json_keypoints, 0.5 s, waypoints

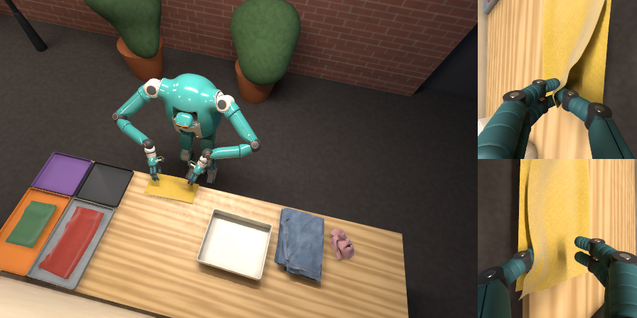R 474 -107 838, 61 38 -70, 74 5 67, 46, tips 0 -32 145, 12 31 147, -12 31 147. L 476 130 884, 63 -34 -70, -75 0 -66, 0, tips 0 4 146, 12 -5 147, -12 -2 147. Base. Camera 1102 514 2483, -48 -6 -87, -23 97 5
{"right": {"points": [401.6, -152.9, 922.2, 450.0, -108.8, 816.4, 498.9, -105.8, 860.5], "thumb": [0.0, -32.0, 145.4], "index": [11.5, 30.8, 146.5], "middle": [-11.5, 31.2, 146.7]}, "left": {"points": [401.2, 170.7, 968.4, 468.8, 130.0, 877.4, 483.7, 130.0, 890.7], "thumb": [0.0, 4.0, 145.7], "index": [11.5, -4.9, 146.9], "middle": [-11.5, -1.9, 146.7]}, "base": [0.0, 0.0, 0.000]}

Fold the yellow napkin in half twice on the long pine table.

{"right": {"points": [397.9, -174.0, 922.7, 448.3, -132.3, 816.8, 497.4, -131.8, 861.1], "thumb": [0.0, -32.1, 145.3], "index": [11.5, 30.9, 146.5], "middle": [-11.5, 31.0, 146.6]}, "left": {"points": [401.2, 170.6, 968.4, 468.8, 130.0, 877.4, 483.7, 130.0, 890.8], "thumb": [0.0, -22.8, 127.8], "index": [11.5, 16.6, 135.2], "middle": [-11.5, 19.0, 134.7]}, "base": [0.5, 0.1, 0.000]}
